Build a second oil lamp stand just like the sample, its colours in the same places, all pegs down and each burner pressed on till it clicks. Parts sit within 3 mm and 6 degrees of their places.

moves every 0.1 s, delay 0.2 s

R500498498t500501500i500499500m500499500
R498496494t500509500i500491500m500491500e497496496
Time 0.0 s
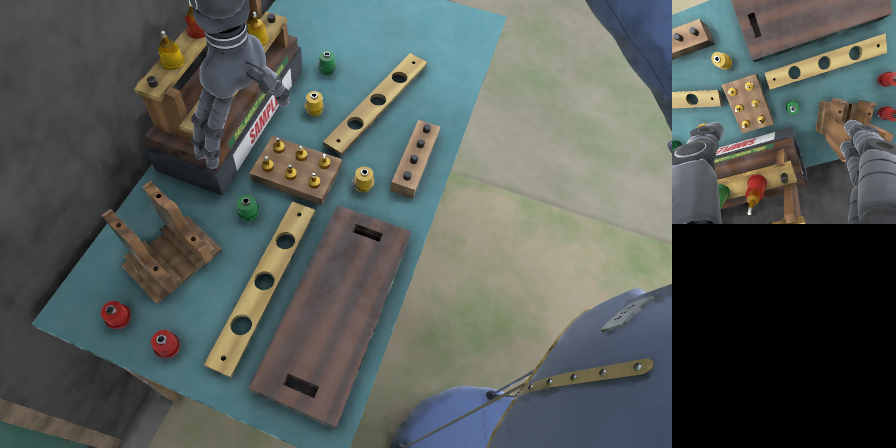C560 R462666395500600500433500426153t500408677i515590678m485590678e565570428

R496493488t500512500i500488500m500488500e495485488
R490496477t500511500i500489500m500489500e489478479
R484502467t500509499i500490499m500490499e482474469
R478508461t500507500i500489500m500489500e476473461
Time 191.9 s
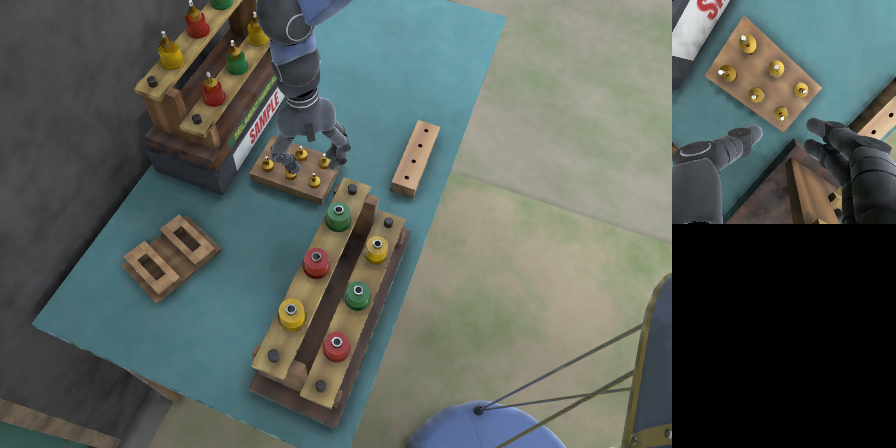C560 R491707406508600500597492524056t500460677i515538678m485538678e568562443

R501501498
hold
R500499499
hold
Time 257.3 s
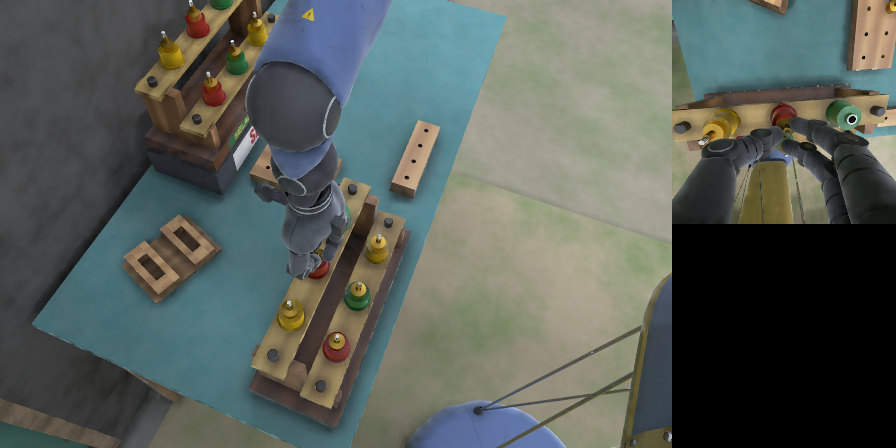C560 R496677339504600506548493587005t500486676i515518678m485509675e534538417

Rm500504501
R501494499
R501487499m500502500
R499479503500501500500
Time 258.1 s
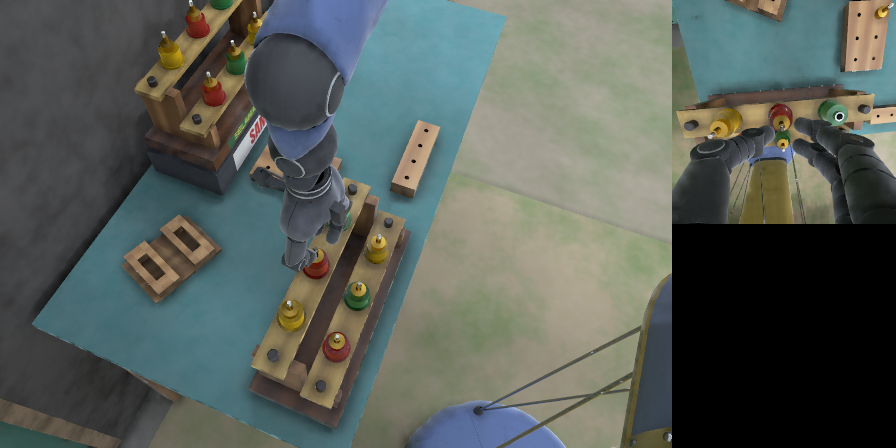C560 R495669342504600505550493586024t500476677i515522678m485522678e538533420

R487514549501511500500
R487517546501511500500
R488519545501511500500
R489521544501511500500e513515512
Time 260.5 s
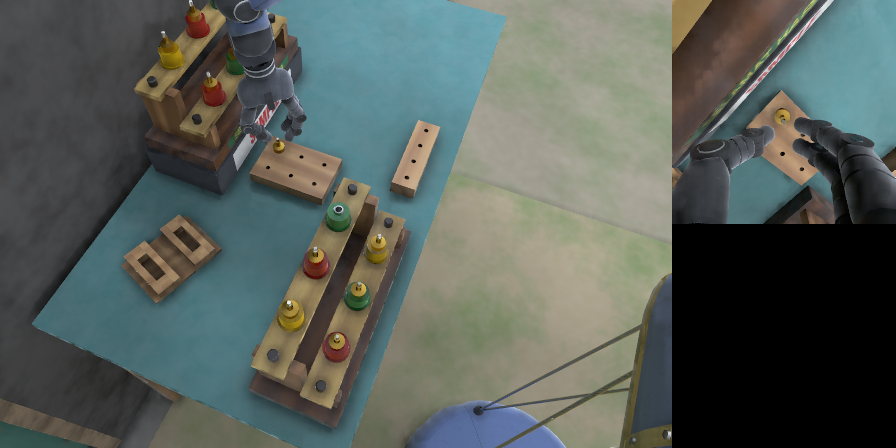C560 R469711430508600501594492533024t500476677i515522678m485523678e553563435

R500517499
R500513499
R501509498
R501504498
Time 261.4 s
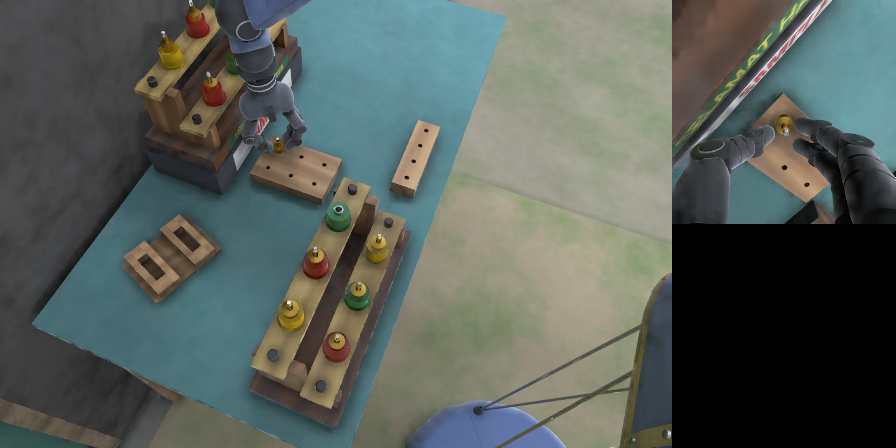C560 R469720430508600501594492533024t500476677i515522678m485523678e551569433

Rm500496500
Rt500505500i500494500m500496500
Rt500505500i500494500m500496500
Rt500505500i500494500m500496500
Rt500505500i500494500m500496500
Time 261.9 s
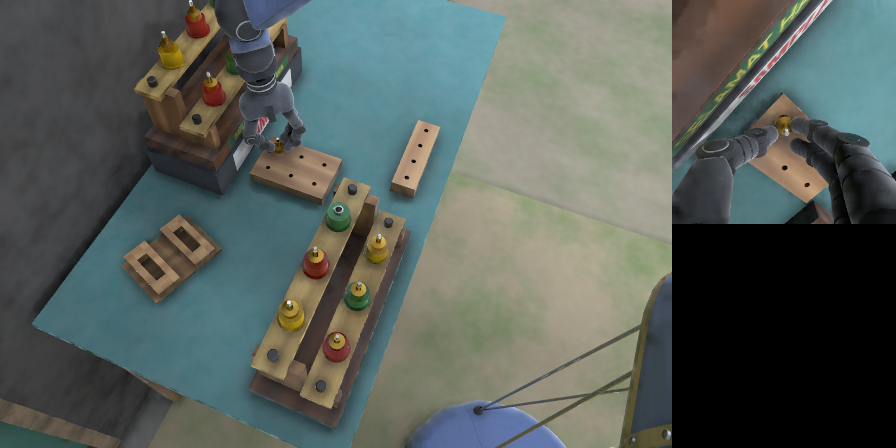C560 R469720430508600501594492533014t500481677i515517678m485519678e551569433

Rt500505500i500494500m500496500
Rt500505500i500494500m500496501
Rt500500499i500499499m500496500
Rt500499499m500495500
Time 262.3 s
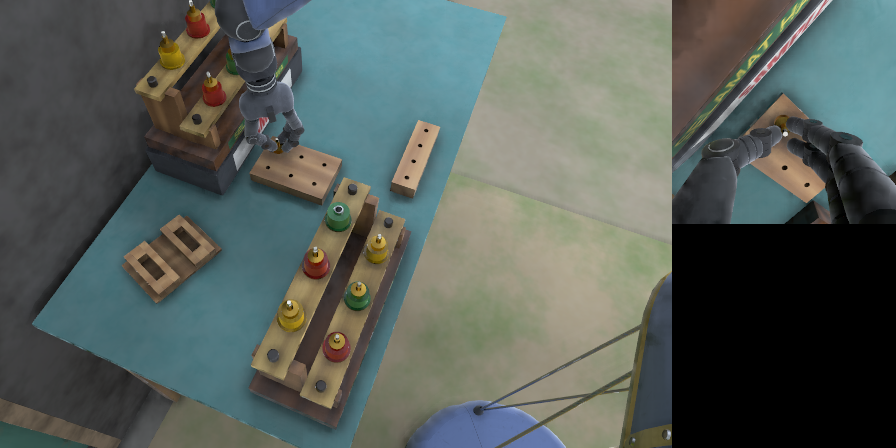C560 R469720430508600501594492533005t500486677i515512679m485515678e551569433

Rm500494499
Rt500501500i500498499m500498500
Rt500506498i500495498m500498498
Rt500510496i500492497m500496497
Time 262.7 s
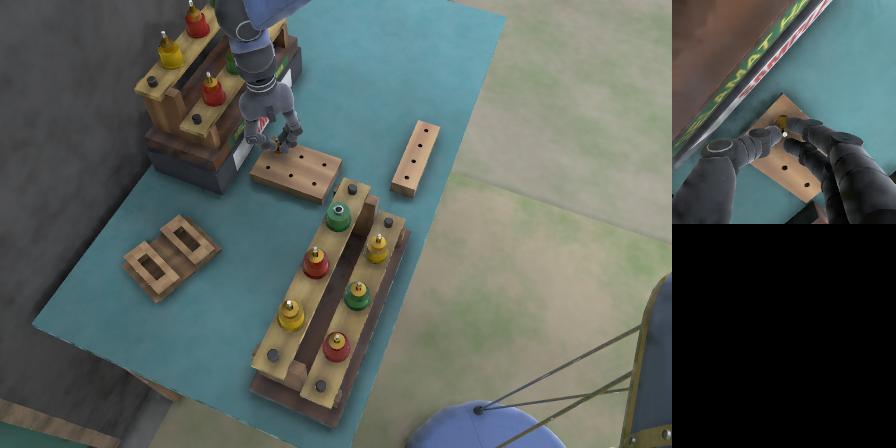C560 R469720430508600501594492533003t500485677i515512678m485509678e551569433

R501496499t500508497i500493498m500497498
R501493499i500492497
R501488498
R500483498i500491497m500499500
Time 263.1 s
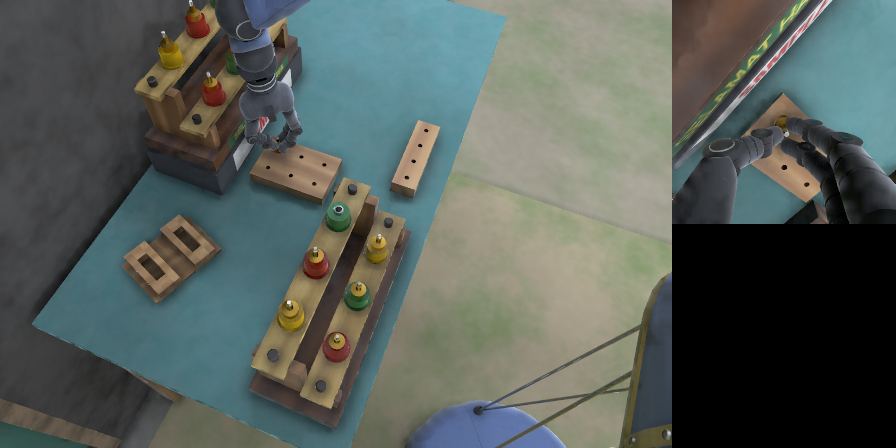C560 R469719430508600501594492533000t500488676i515512678m485506675e551569433

R500478499t500507497
R502475497500499500500
R506472488500496500500t500508497m500499500e504483503
R511470478500494500500i500490497e506478504
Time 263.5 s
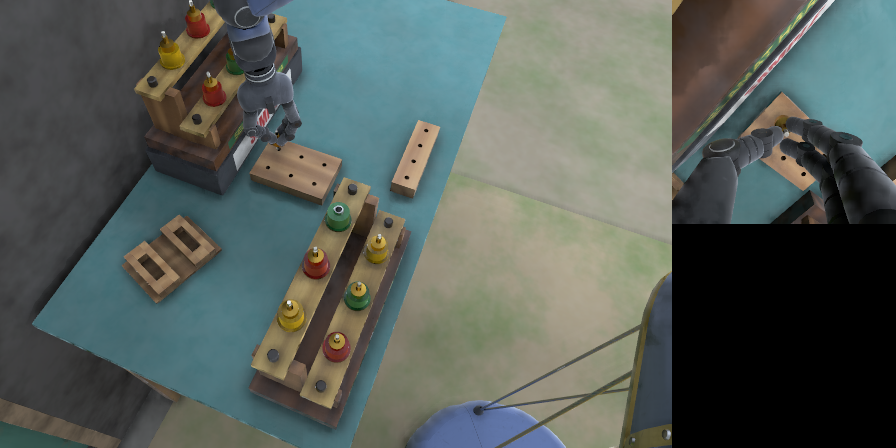C560 R469712430508600501594492533000t500488676i515511678m485505676e553565435

R515470469500491499500i500490496e507479504
R518472463500489499500t500509496i500489495m500498499
R519472461500489499500t500511495i500488495m500497499
R519471462500489499500t500512495i500487495m500496499
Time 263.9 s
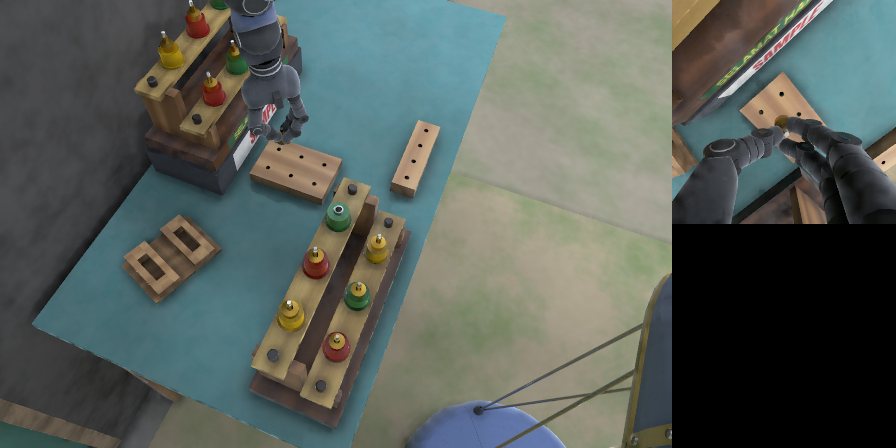C560 R474700420507600503590492543000t500488676i515511679m485505676e557555437

R520473461500488499500m500497499
R520473461500488498500m500497499
R519473461499489498500t500512495i500486495
R518473461499489499500e500482497
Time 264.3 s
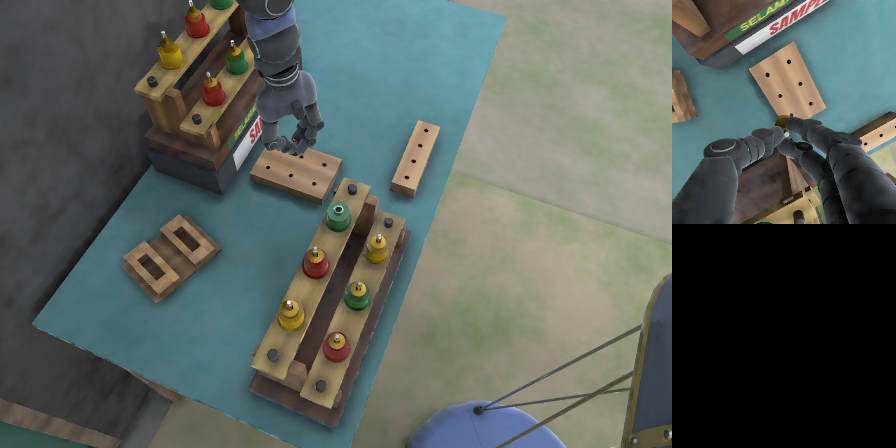C560 R483689404507600505581492558000t500489676i515511679m485503675e561547439

R519473461500488499500
R519472460500488499500
R519472460500488499500
R519473461500489498500
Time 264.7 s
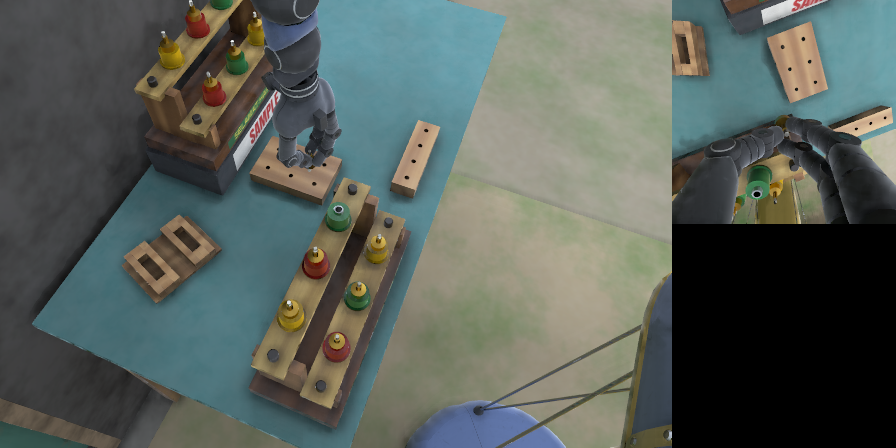C560 R492677387506600506569491572000t500489677i515511679m485502675e561538438

R520473460500489498500
R518475462500489499500e493484492
R515483467499490499500e492489492
R513492473499492499500
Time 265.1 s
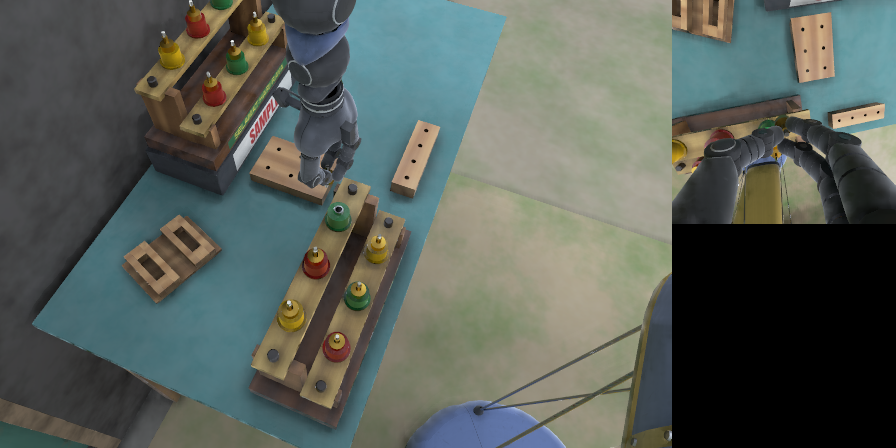C560 R501666371506600508556490582000t500489677i515511679m485502675e559531435

R507500485500496499500
R502504495
R500504499
hold
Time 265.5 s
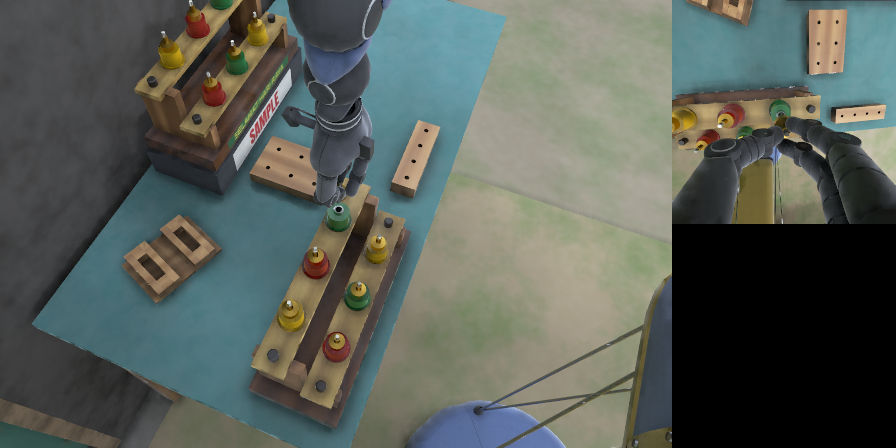C560 R505664362506599509548490587000t500489677i515511679m485502675e556527432

R501499498
hold
hold
hold
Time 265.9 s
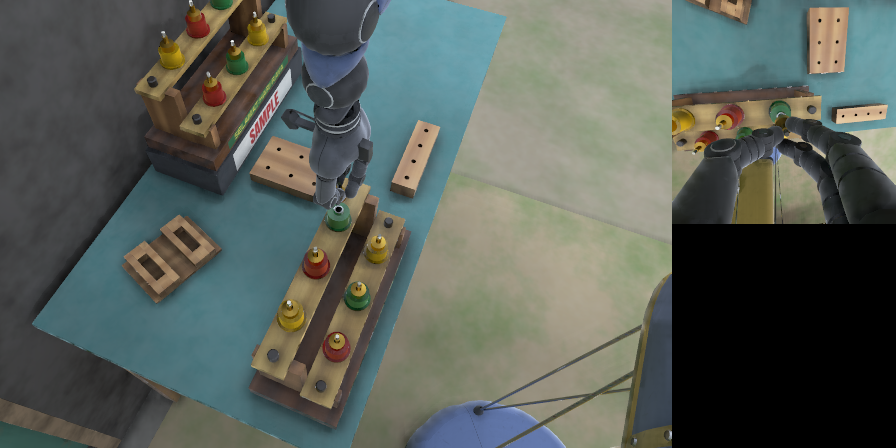C560 R505665363506599508548490587000t500489677i515511679m485502675e555528432

R501504498t500513494i500485494m500497499
R502510497
R501509498501500501500
R500505499
R501503498
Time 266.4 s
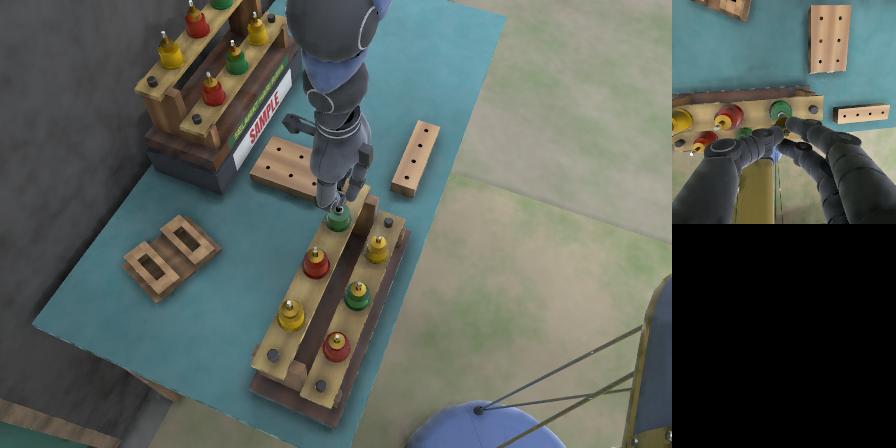C560 R505668362506599508548490587000t500489677i515511679m485502675e554530432

R501503498
hold
hold
hold
